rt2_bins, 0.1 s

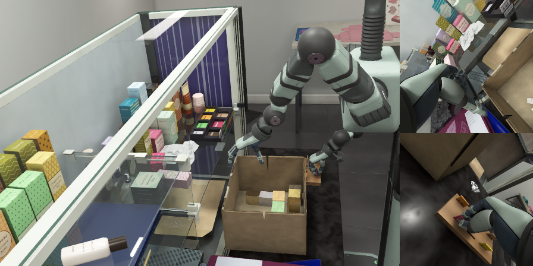R 208 -216 34, 0 -1 -100, 100 0 0, 0, tips 13 33 104, 18 44 106, 4 45 105, -11 38 102. L 436 224 368, 1 1 -100, -100 -1 -1, 81, tips 13 10 103, 18 -89 104, 3 -89 105, -11 -90 102. Base. Camera 221 1354 1093, 27 -84 -46, -96 -25 -11

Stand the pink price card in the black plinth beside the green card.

0 129 128 131 128 128 128 255 128 128 128 128 128 128 128 128 128 128 128 128 128 128 128 128 128 128 0 128 128 128 128 128 128 128 128 128 128 128 128 128 128 128
